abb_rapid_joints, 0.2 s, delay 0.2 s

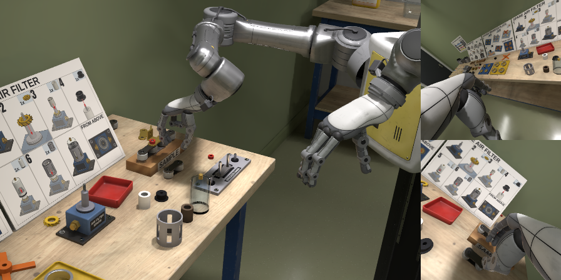R joints 80 56 -70 108 -126 105 -72, 610 -217 95, 4 -5 -100, 71 -71 7, 32, tips 15 26 134, 26 74 136, 6 75 135, -11 43 72. L joints 56 87 -18 123 -95 92 -131, 480 305 277, 0 0 -100, -100 0 0, 104, tips 9 10 133, 25 -112 135, 6 -113 135, -11 -113 131. Torso joints 710. Base. Camera 1016 1026 745, -34 -83 -44, -94 35 6
T_ROB_R: MoveAbsJ [79.5,56.2,-69.6,108.3,-125.6,104.8,-71.9], vmax, fine, tool0;
T_ROB_R: g_MoveTo 32.1;
T_ROB_R: Set_thumb [14.6,26.1,134.0];
T_ROB_R: Set_index [25.7,74.2,135.6];
T_ROB_R: Set_middle [6.4,74.6,135.4];
T_ROB_R: Set_ring [-11.0,43.2,71.5];
T_ROB_L: MoveAbsJ [56.1,87.2,-18.3,122.9,-95.2,92.1,-130.6], vmax, fine, tool0;
T_ROB_L: g_MoveTo 103.7;
T_ROB_L: Set_thumb [8.8,9.9,133.1];
T_ROB_L: Set_index [24.9,-112.5,134.8];
T_ROB_L: Set_middle [6.5,-112.6,135.3];
T_ROB_L: Set_ring [-11.4,-113.2,131.3];
Set_torso [709.8];
Set_base [0.0,0.0,0.0];

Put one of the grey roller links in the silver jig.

T_ROB_R: MoveAbsJ [81.4,53.1,-78.4,105.3,-125.6,101.9,-63.3], vmax, fine, tool0;
T_ROB_R: g_MoveTo 25.1;
T_ROB_R: Set_thumb [15.0,30.4,133.5];
T_ROB_R: Set_index [25.6,70.4,135.0];
T_ROB_R: Set_middle [6.4,71.2,134.8];
T_ROB_R: Set_ring [-10.5,43.8,71.2];
T_ROB_L: MoveAbsJ [56.6,87.2,-18.3,122.7,-94.8,92.4,-130.7], vmax, fine, tool0;
Set_torso [705.6];
Set_base [0.1,-0.2,0.0];
